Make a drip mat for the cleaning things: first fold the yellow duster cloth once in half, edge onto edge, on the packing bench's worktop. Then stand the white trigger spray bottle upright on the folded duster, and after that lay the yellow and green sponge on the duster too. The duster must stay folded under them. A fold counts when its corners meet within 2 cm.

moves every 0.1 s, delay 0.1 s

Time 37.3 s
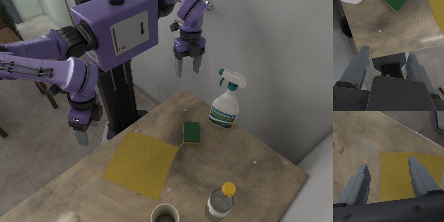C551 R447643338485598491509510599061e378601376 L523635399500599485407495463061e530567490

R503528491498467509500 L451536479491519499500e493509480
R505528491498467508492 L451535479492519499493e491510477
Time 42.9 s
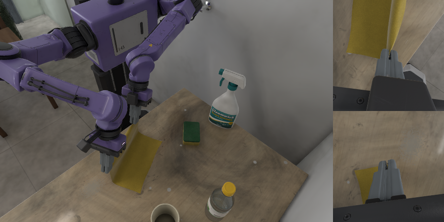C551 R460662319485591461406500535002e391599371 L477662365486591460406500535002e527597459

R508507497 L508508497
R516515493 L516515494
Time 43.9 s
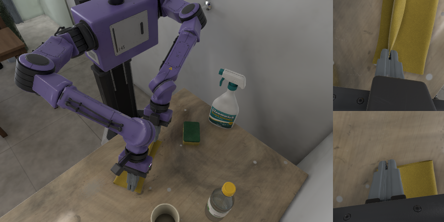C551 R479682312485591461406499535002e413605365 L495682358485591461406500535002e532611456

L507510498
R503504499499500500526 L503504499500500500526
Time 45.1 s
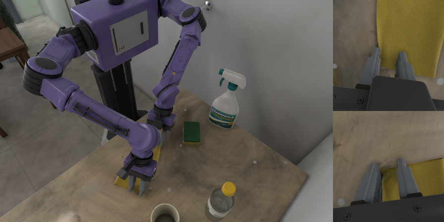C551 R481686311485591460406500535028e418607365 L498686358485591461406500535028e532614456

R508464508500498500500 L501467512
R513458514500495500505 L501461520
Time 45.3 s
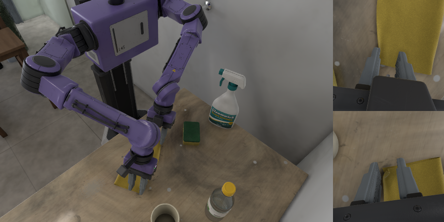C551 R482681311485591460406500535028e417606365 L498682358485591461406500535028e533612457

R523457523500489500500 L501461533
R530460530500484500507 L501467544
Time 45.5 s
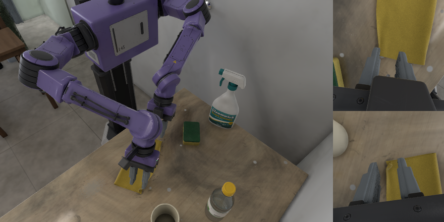C551 R485673314487591460405500531033e417602366 L498674362486591460406500535028e536607459

R536463535500481500500 L502472552e527465537
R538464537500480500504 L502474554e526470539
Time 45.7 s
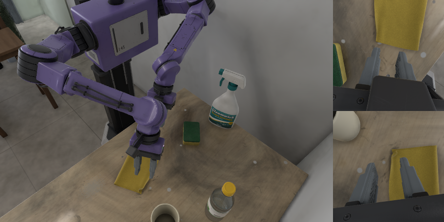C551 R491666320491590458402500521037e417598368 L498668371486591460406501535028e540600465

R538465537501480500500 L502475555
R538465536501480500504 L501475554
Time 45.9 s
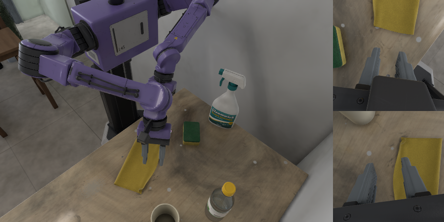C551 R498659327497590457400500508041e419595369 L498663381486590460406500535028e545594472

R537465536500480500500 L501475555
R537465536500480500503 L501476553
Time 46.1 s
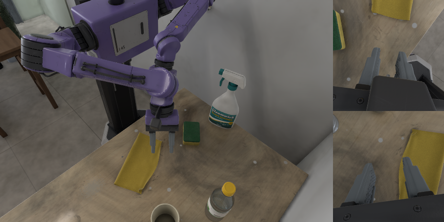C551 R504653333502591458400500495045e421592371 L498659390485590460406500535028e548589480

R537465537500480500500 L501479547
R538465537500480500504 L501484537e510491531
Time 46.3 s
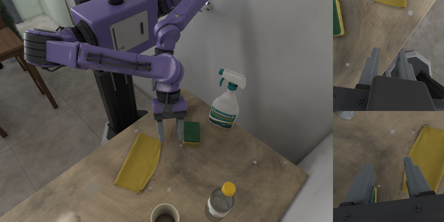C551 R509648339506591458401500486048e424589373 L498655398486590460406501535028e551584488

R538465537500480500500 L501491522
R537466537501480500504
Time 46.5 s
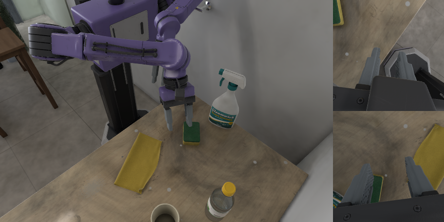C551 R516641346511591459404500473052e427587375 L498652405486590460406501535028e552582494

R537465537501480499500
R537465537500480499504
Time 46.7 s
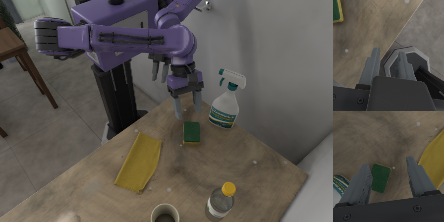C551 R523635353516591461408499461056e431585378 L499651408485591460406500535028e553581496

R537465537500480499500
R537465538500480500504
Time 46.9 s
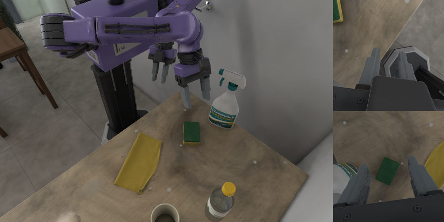C551 R532627361522591464415500447060e434583381 L498651407485591461406500535028e553582496

R538466538500480500500
R538468539500480500504
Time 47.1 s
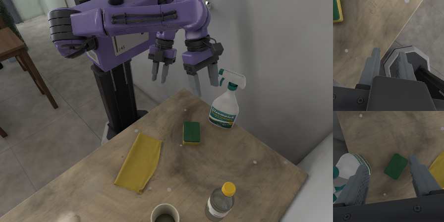C551 R538620368526591467423500436064e439581384 L498651408485591461406500535028e553582496

R540476541500479499500
R540484542500480499500
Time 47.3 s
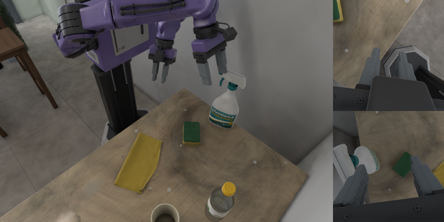C551 R545614375530591471432499427068e445580389 L499651408485591461406500535028e553582496

R536492538500483499500
R530497531500487499500
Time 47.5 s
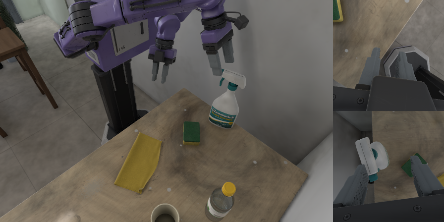C551 R553612383534591475442500419068e451581393 L498651407485591461406500535028e553582496

R518500518500492499500
R508500507500496500503
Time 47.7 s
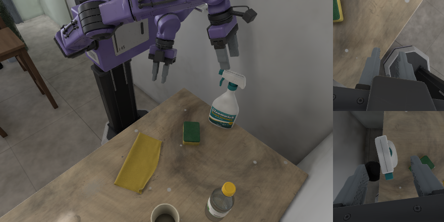C551 R558612389536591478448500415068e456582397 L499651408485591461406500535028e553582496

hold
hold
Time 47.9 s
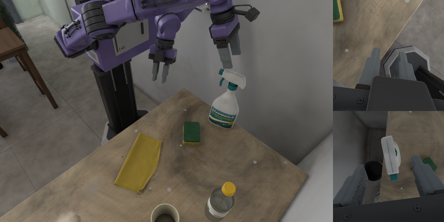C551 R559612390536591479450500414071e458582398 L499651408485591461406500535028e553582496

hold
hold
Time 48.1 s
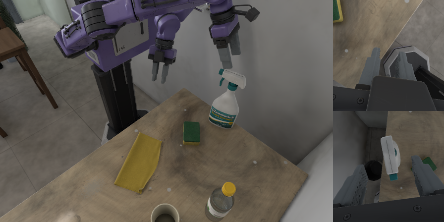C551 R559612390536591479450500413071e458582398 L498651407485591461406500535028e553582496

hold
R503510497500499499491
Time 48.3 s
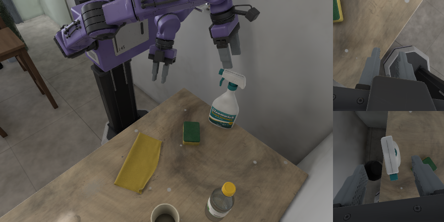C551 R559612390536591479450500413071e458582398 L499651408485591461406500535028e553582496

R506521493500498499487
R510533490
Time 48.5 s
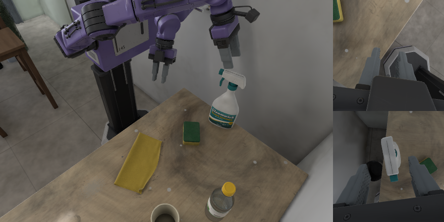C551 R559612390537591479450500413062e458583398 L499651408485591461406500535028e553582496

R513537489500499500500
R514536491
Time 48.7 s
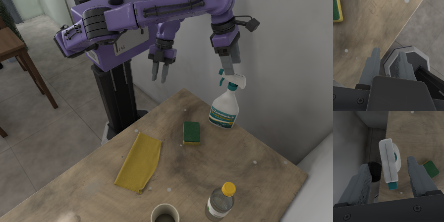C551 R561620387537591480451500413058e458585396 L498651407485591461406500535028e553582496

R512530494
R508520496
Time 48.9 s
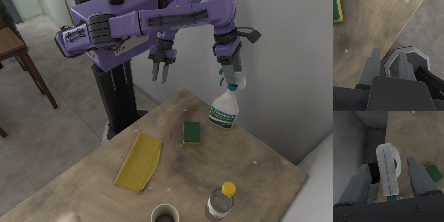C551 R564625386537591480452500413058e460589395 L499651407485591461406500535028e553582496

R504512498
R502506499
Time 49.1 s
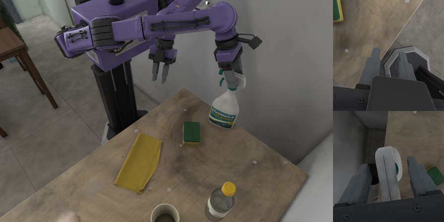C551 R566630385537591480452500413058e462591394 L499651407485591461406500535028e553582496

hold
hold
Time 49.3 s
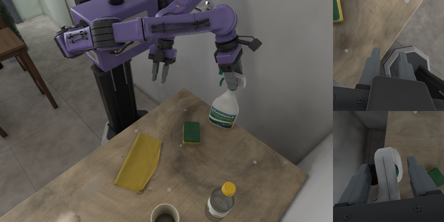C551 R566631385537591480452500412058e462592394 L499651407485591461406500535028e553582496

R500499500500500500460
R500499500500500500460
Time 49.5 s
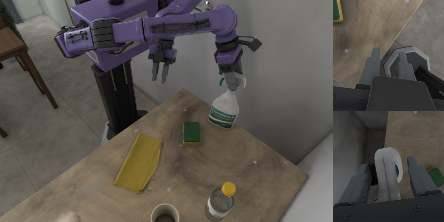C551 R566631385537591480452500412057e462592394 L499651407485591461406500535028e553582496

R500499500500500500460
R500500500500500500490
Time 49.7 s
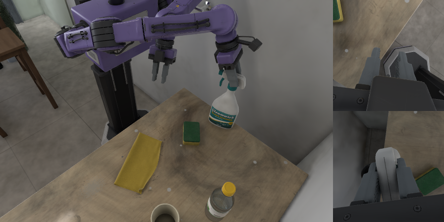C551 R566631385537591480452500412028e462592394 L499651407485591461406500535028e553582496

R499499500500500500490
R499498500500500500490
R498496500
R496487501
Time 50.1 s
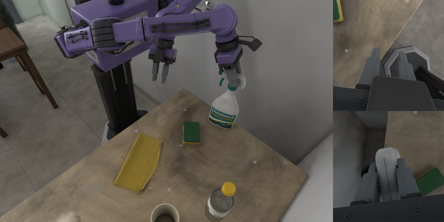C551 R566631385537591479452500412028e462592394 L499651407485591461406500535028e553582496

R493477502
R492470503
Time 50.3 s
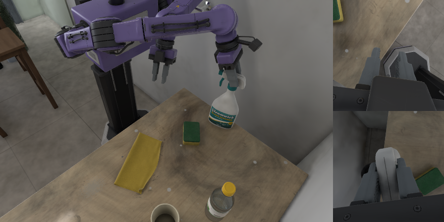C551 R566630385536591480452500412028e462592394 L499651407485591461406500535028e553582496

R493473504
R494479503
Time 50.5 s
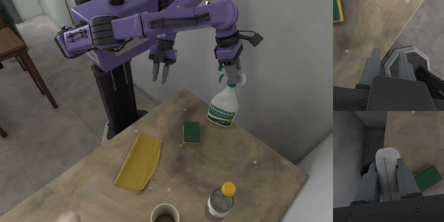C551 R564626385536591480452500412028e461589395 L499651407485591461406500535028e553582496

hold
hold
